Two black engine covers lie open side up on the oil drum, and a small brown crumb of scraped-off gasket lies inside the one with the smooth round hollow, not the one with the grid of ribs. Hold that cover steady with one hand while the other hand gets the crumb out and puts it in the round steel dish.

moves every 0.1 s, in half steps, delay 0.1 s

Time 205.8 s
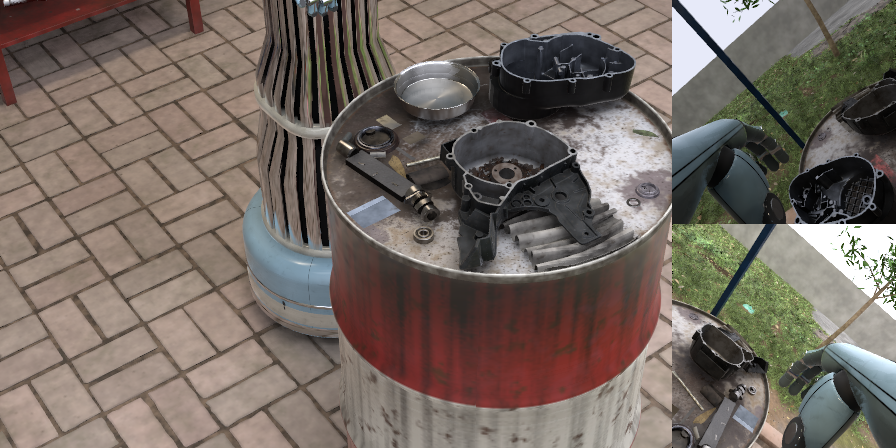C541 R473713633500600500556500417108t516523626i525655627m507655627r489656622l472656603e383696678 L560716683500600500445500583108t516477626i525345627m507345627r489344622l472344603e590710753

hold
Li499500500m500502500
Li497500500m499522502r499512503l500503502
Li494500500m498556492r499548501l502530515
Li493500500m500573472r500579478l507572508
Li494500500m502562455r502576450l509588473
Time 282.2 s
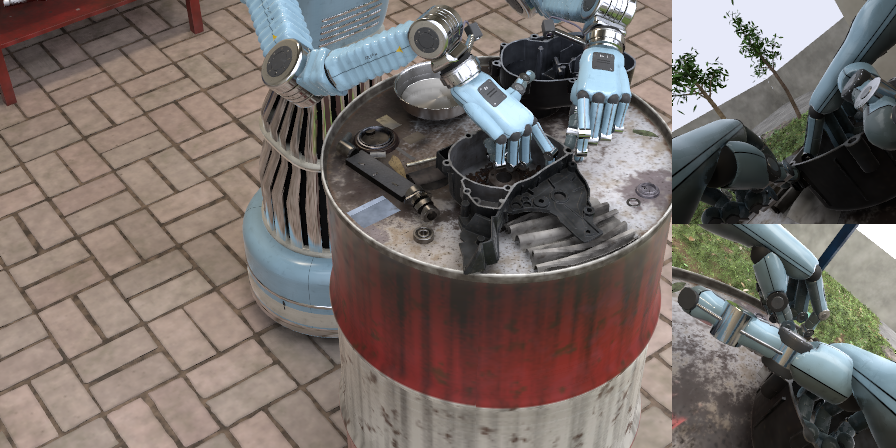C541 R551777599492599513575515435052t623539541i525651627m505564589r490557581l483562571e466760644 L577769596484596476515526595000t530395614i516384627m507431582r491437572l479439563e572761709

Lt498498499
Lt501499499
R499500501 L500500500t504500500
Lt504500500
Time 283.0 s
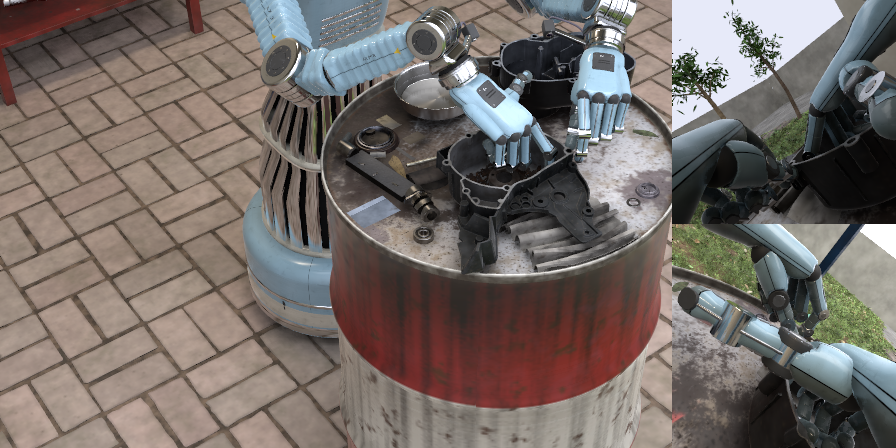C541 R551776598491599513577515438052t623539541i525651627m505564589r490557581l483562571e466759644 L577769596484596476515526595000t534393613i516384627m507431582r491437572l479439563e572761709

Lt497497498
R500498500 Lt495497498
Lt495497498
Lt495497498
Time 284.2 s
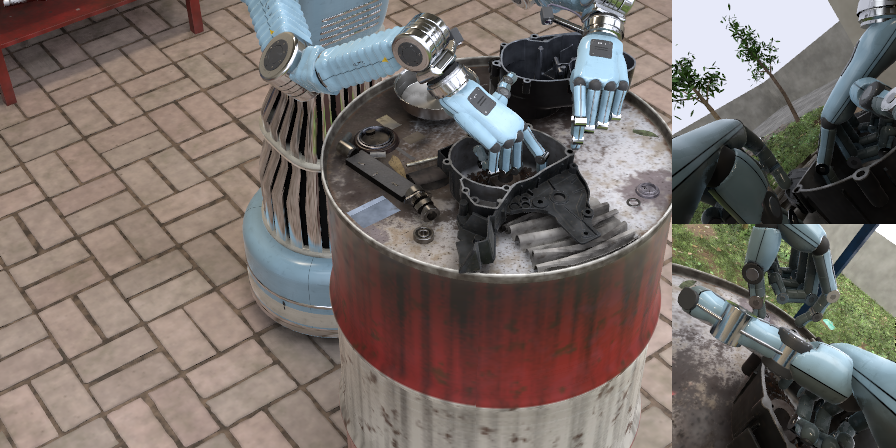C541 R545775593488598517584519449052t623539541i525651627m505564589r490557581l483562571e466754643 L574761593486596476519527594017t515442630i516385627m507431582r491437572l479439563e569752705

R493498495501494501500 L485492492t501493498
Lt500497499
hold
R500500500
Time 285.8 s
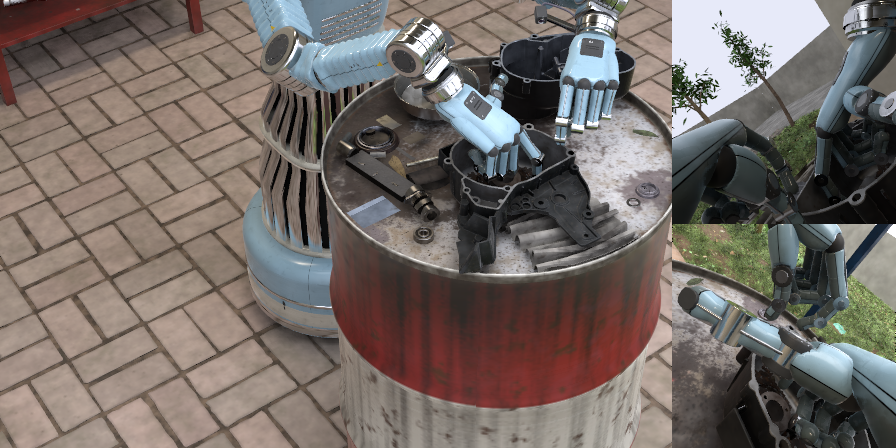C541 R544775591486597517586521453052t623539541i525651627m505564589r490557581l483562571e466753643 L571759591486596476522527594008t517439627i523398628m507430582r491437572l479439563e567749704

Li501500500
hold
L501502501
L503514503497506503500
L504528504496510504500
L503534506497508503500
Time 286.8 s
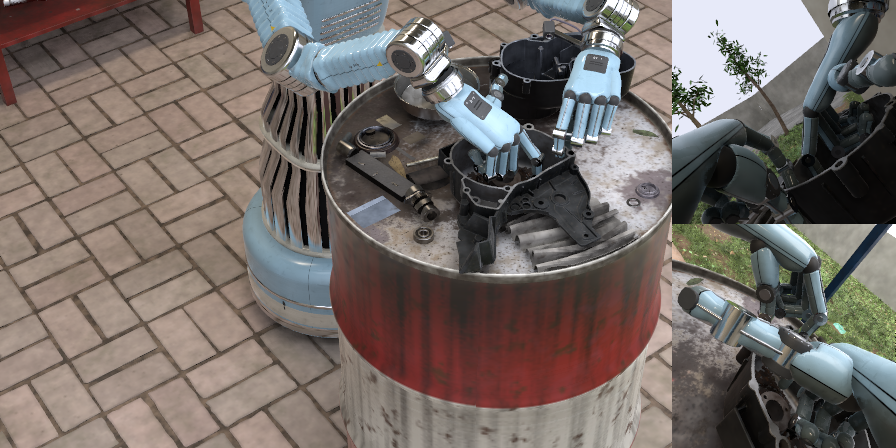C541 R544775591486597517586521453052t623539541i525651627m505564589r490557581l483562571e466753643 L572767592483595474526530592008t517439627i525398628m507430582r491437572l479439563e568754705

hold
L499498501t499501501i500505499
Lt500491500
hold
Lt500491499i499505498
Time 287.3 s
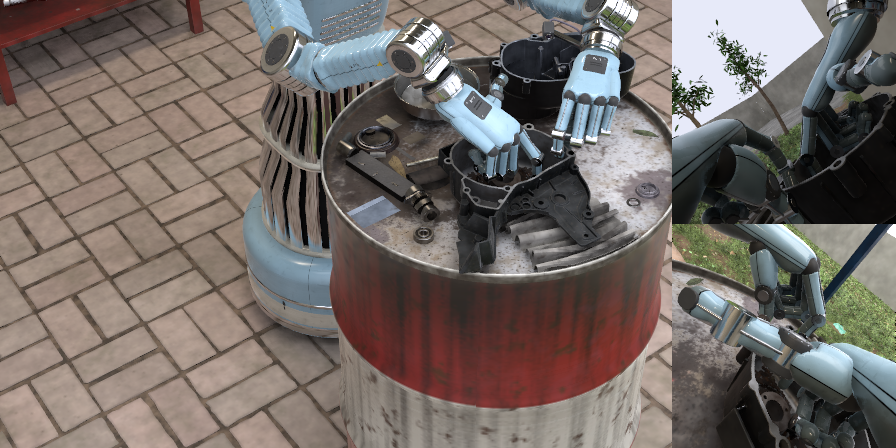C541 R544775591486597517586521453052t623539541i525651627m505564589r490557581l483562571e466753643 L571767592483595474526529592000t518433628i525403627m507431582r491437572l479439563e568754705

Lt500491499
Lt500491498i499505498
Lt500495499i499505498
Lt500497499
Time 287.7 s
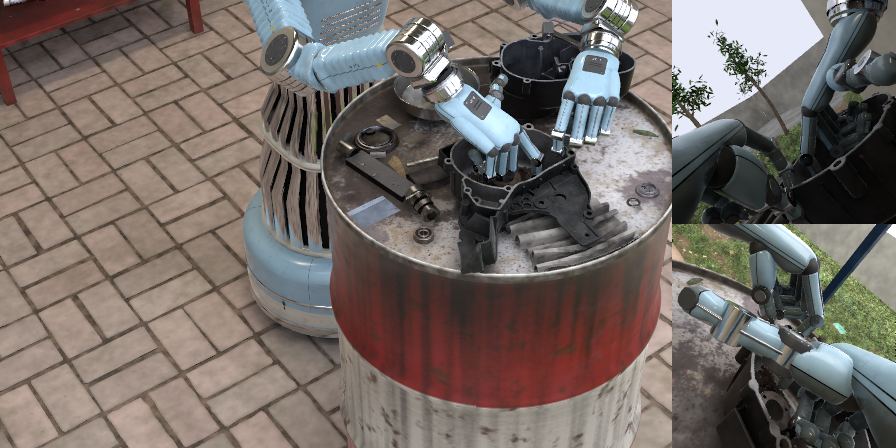C541 R544775591486597517586521453052t623539541i525651627m505564589r490557581l483562571e466753643 L571767592483595474526529592000t519424627i524405626m507431582r491437572l479439563e568754705

Lt500497499
hold
hold
hold
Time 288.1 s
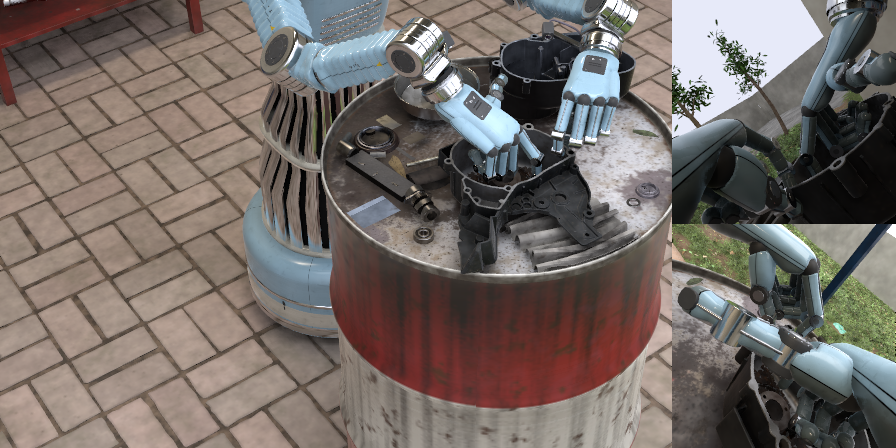C541 R544775591486597517586521453052t623539541i525651627m505564589r490557581l483562571e466753643 L571767592483595475526529592000t519423626i524406625m507432582r491437572l479439563e568754705

R504502507500506494500
R508506512502512490500
R509508513503514489500
R511506515505514488500
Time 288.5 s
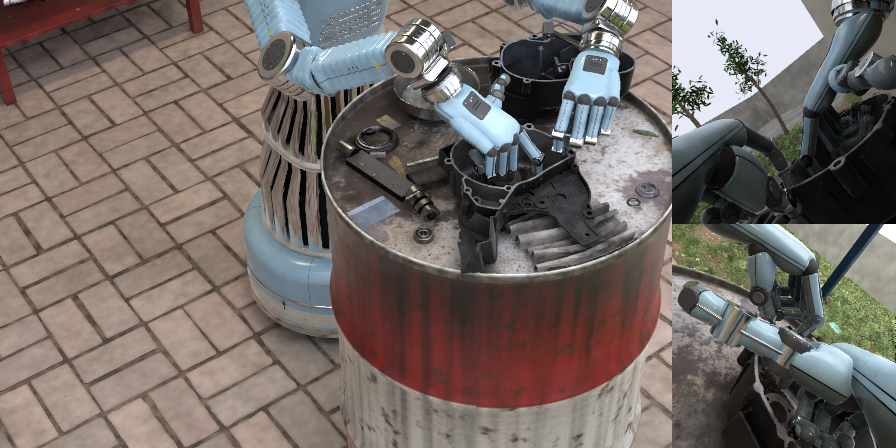C541 R545776593492598519584517448052t623539541i525651627m505564589r490557581l483562571e464758643 L571767592483595474526529592000t519423626i524406625m507432582r491437572l479439563e568754705

R511508515505514488500
R509508513503514489500
R515506514503516492500
R519504515503518494500
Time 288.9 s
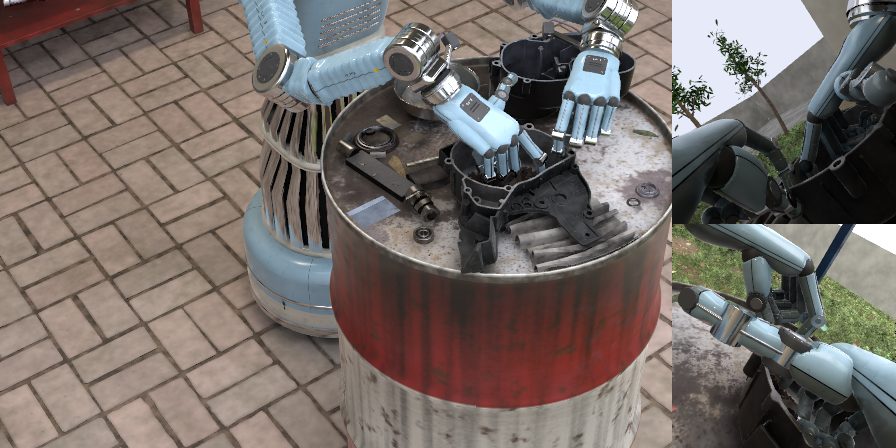C541 R548778596502597522579512439052t623539541i525651627m505564589r490557581l483562571e461764644 L571767592483595474526529592000t519423626i524406625m507432582r491437572l479439563e568754705

R518504514500514497500
R514504509500508500500
R508504503500504500500
R503504500
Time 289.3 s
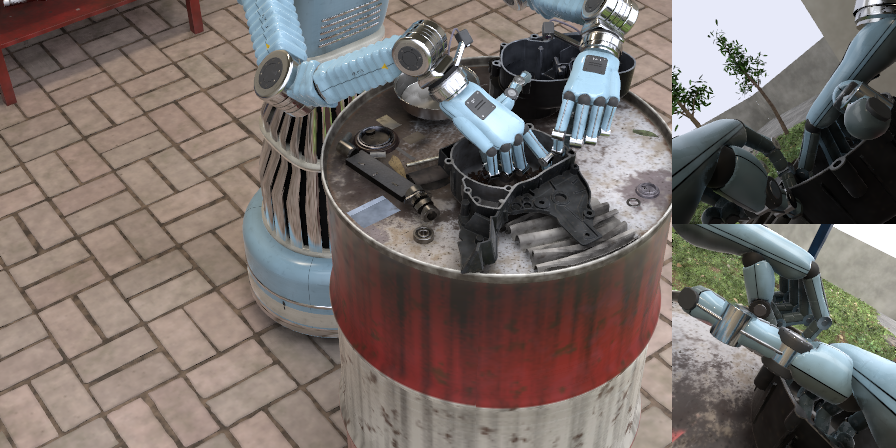C541 R552778598506597523573511432052t623539541i525651627m505564589r490557581l483562571e463765645 L571767592483595474526529592000t519423626i524406625m507432582r491437572l479439563e568754705

R497504500499500501500
R494500500497500503500
R494500497497502503500m500500501
R496500498497502503500
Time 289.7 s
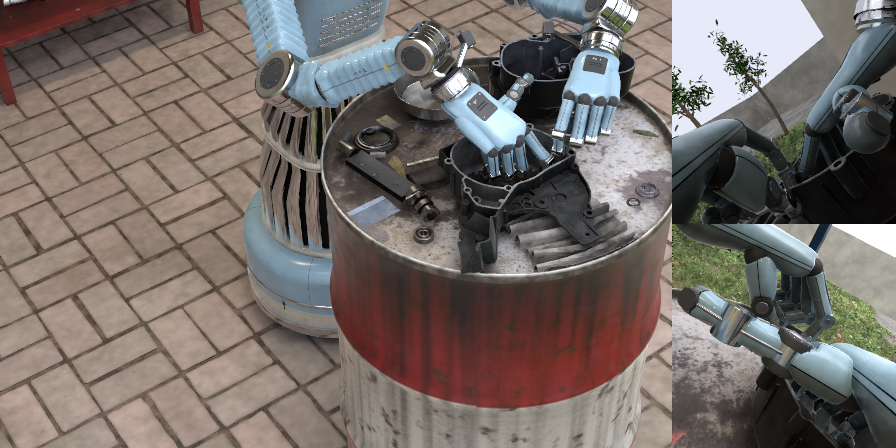C541 R551779597505598521572511432052t623539541i525651627m505564588r490557581l483562571e462765645 L571767592483595474526529592000t519423626i524406625m507432582r491437572l479439563e568754705

R496498498496500504500
R496500498496500504500
R496500501496502504500
R496498501497504506500
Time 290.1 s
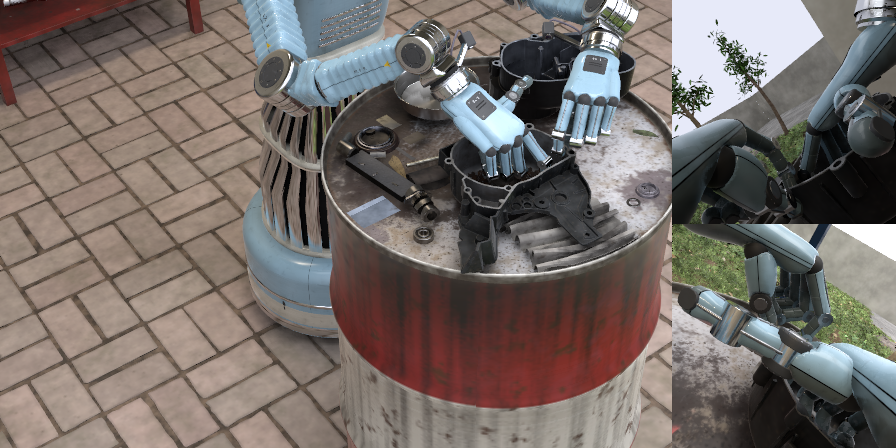C541 R550779597503598518572511431052t623539541i525651627m505564589r490557581l483562571e462765644 L571767592483595474526529592000t519423626i524406625m507432582r491437572l479439563e568754705

R497498500497504506500m500500499
R499498501494504505500i501501501
R500494503494502505500
R501490504496500504500
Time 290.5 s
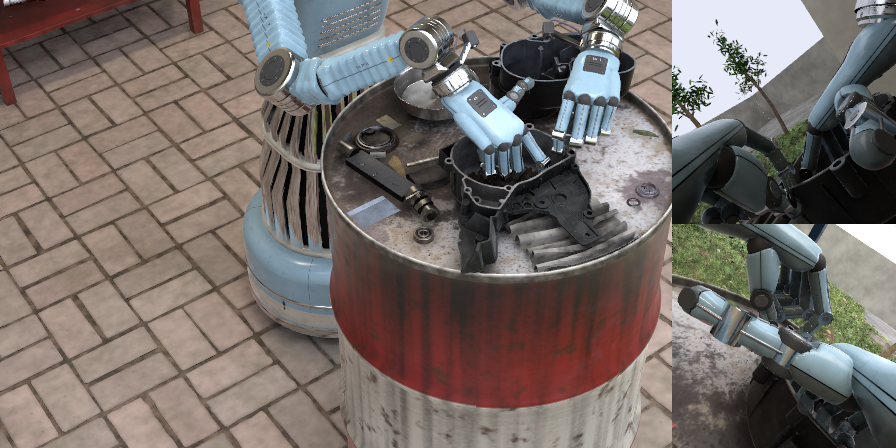C541 R550779597499599515569511428053t623539541i525651627m505564589r490557581l483562571e463764644 L571767592483595474526529592000t519423626i524406625m507432582r491437572l479439563e568754705

R497488503496500504500
R490490498495502507500i499499500
R486496494496504504500
R486502491497504500500
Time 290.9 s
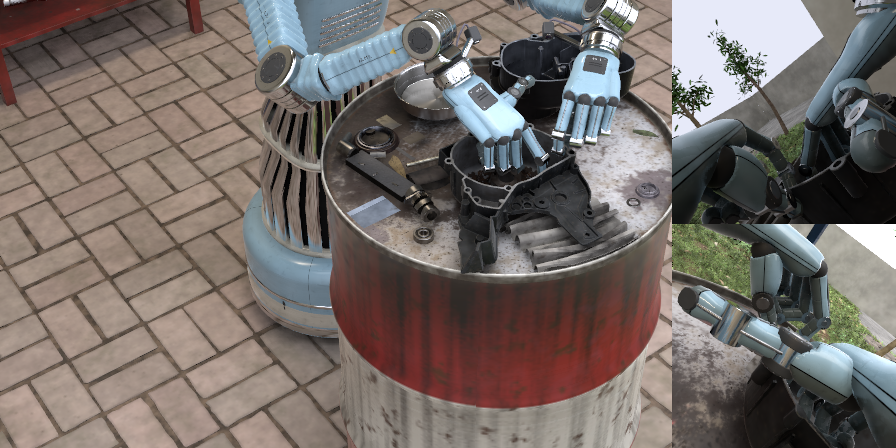C541 R548777596496599512568511427053t623539541i525651628m505564588r490557581l483562571e463762644 L571767592483595474526529592000t519423626i524406625m507432582r491437572l479439563e568754705

R490506492
R496506496
R500506500
R501504501
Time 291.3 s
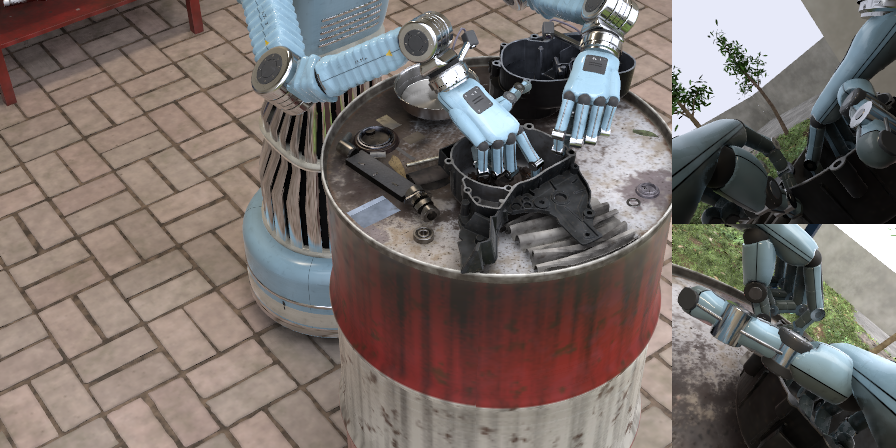C541 R547779595496599511567511426053t623539541i525651628m505564588r490557581l483562571e461763644 L571767592483595474526529592000t519423626i524406625m507432582r491437572l479439563e568754705

R503502503
R504500504i500500499
hold
R501500501500496500500
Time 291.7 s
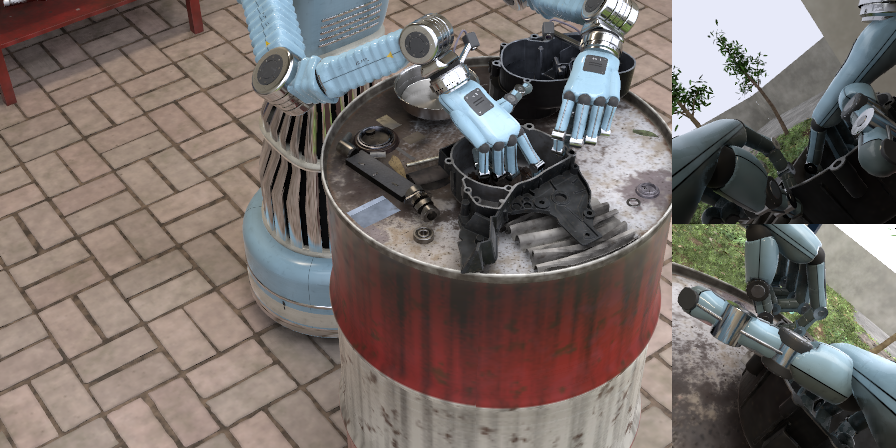C541 R548779595496599511567511426053t623539541i525651627m505564588r490557581l483562571e462764644 L571767592483595474526529592000t519423626i524406625m507432582r491437572l479439563e568754705

R499500499501488499500
R499498496500482497500
R497498494500480497500
R496500496500482497500
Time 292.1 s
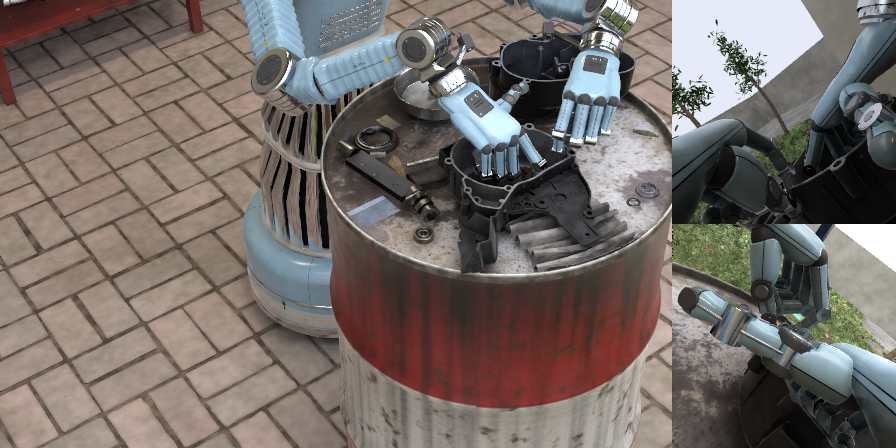C541 R548779594496599511574510433053t623539541i525651627m505564588r490557581l483562571e461764644 L571767592483595474526529592000t519423626i524406625m507432582r491437572l479439563e568754705

R496500496500484497500
R497500497501484499500
R499498496501484499500
R499498496500484497500
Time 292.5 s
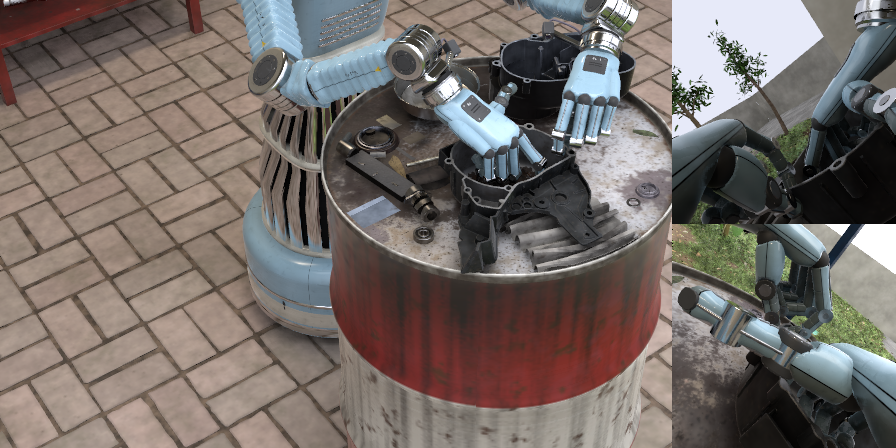C541 R547779593496599511582509444053t623539541i525651627m505564588r490557581l483562571e460763644 L571767592483595474526529592000t519423626i524406625m507432582r491437572l479439563e568754705

R497500494500486497500
R497500494500486497500
R497500494501484499500
R499500493501482499500i500500501
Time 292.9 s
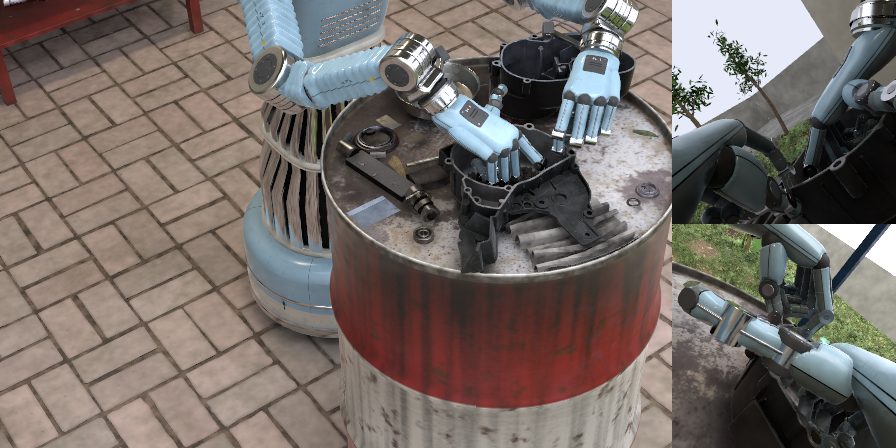C541 R546780592497599511588508454053t623539541i525651627m505564588r490557581l483562571e461762644 L571767592483595474526529592000t519423626i524406625m507432582r491437572l479439563e568754705

R498500491501482499500
R498500491500482497500
R499500493501482499500i501501500
R499500493500482500500
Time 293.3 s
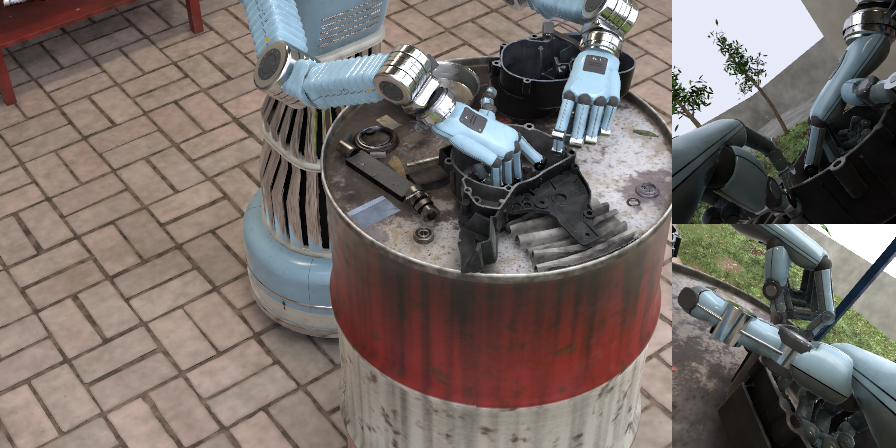C541 R546780590497599512594507467052t623539541i525650628m505564588r490557581l483562571e464759644 L571767592483595474526529592000t519423626i524406625m507432582r491437572l479439563e568754705

R500500492501482501500i501502499
R500500492501484501500i500502499
R500498497500488500500i499501498
R500498500500492500500i498501499l500499501
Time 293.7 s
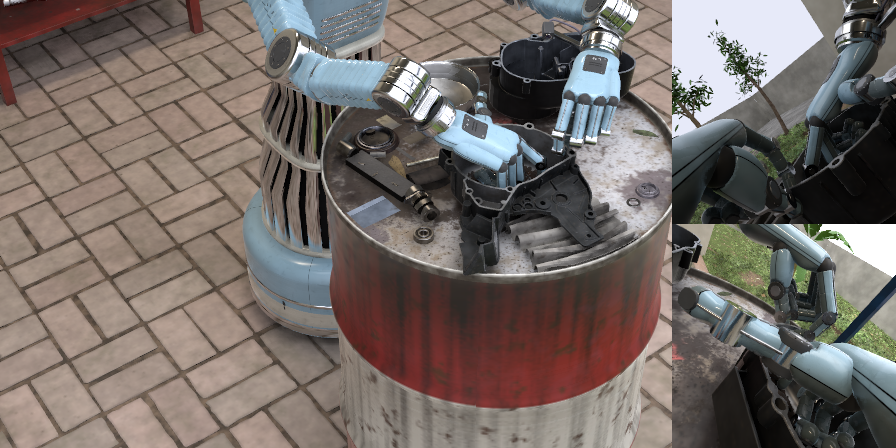C541 R546780588495599512598507480053t623539541i526651627m505564588r490557581l483562571e469753644 L572767592483595474526529592000t519423626i524406625m507432582r491437572l479439563e568754705

R501498501500492500500l500499502
R501498501500492500500i500499501
R501500501501492499500l500499503
R499498501501494499500
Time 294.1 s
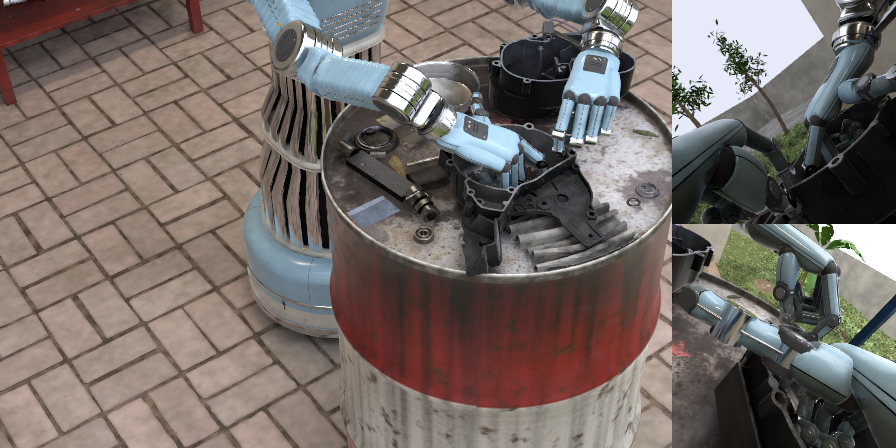C541 R546780588495599512599507486053t623539541i524652627m505564588r490557581l483561571e472750644 L572767592483595474526529592000t519423626i524406625m507432582r491437572l479439563e568754705

R499500501500496500500
hold
hold
Rl500499501
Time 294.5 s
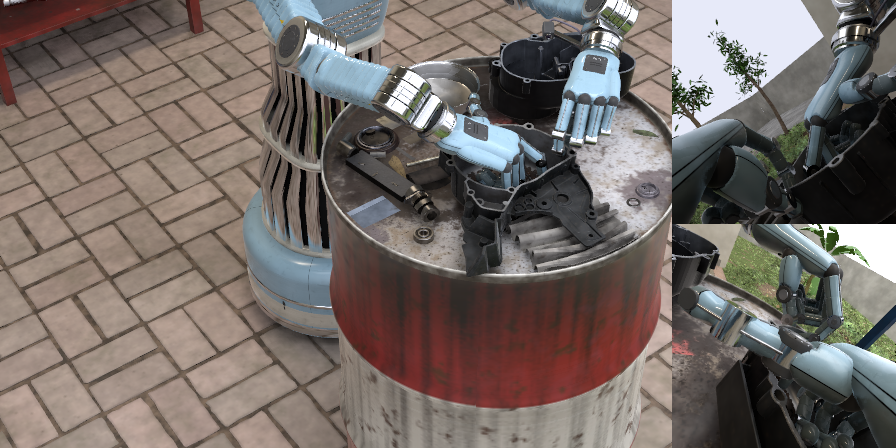C541 R546780588495599512599506488053t623539541i525651627m505564588r490557581l482561572e473749645 L572767592483595474526529592000t519423626i524406625m507432582r491437572l479439563e568754705

hold
Rl500499500
R499498501l500499499
hold
